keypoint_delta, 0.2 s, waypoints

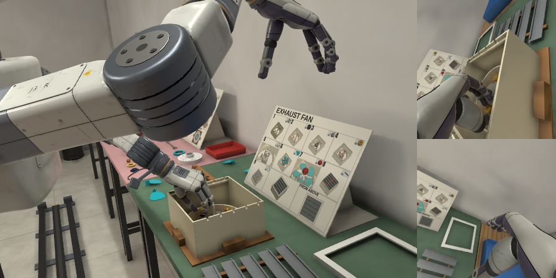R 151 85 675, 0 100 0, 98 0 17, 96, tips 15 -12 123, 21 106 124, 4 106 125, -13 107 122, -28 104 102. L -65 479 912, 27 94 20, -88 17 44, 20, tips 15 -29 124, 23 -65 126, 7 -61 124, -10 -40 66, -22 -40 60. Base. Camera 1346, -2 29 96, 100 8 0

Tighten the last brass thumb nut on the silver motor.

R502502502500499500500499500t500500500 L506502503494500503502500500t500500500i500500500m499495501l500500500 B500500500
